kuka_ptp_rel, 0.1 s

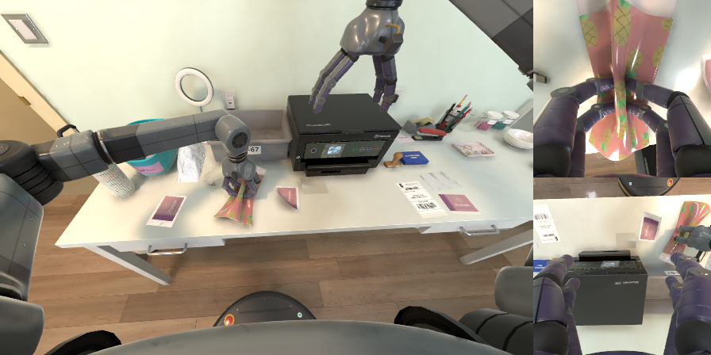R joints 107 55 -78 89 -80 115 127, 566 -245 357, 0 0 -100, 0 100 0, 151, tips 22 -87 176, 22 87 176, -22 87 176, -22 -87 176. L joints 86 40 -96 98 -94 82 -46, 551 61 17, 0 0 -100, -25 -97 0, 9, tips 22 11 170, 22 -17 170, -22 -16 169, -22 13 169. Torso joints 503. Camera 128 -5 572, 66 -4 -75, -6 -100 0

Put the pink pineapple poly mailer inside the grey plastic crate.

R: PTP_REL {A1 -0.02, A2 -0.03, A3 -0.02, A4 -0.06, A5 -0.02, A6 -0.02, A7 -0.03}
L: PTP_REL {A1 -0.02, A2 -0.03, A3 -0.01, A4 -0.07, A5 0.01, A6 -0.01, A7 -0.04}
L: GRIP(0.0)
L: SET_thumb({thumb_x 0.0, thumb_y -2.5, thumb_z 0.2})
L: SET_middle({middle_x 0.0, middle_y 1.3, middle_z 0.4})
L: SET_ring({ring_x 0.0, ring_y -1.4, ring_z 0.3})
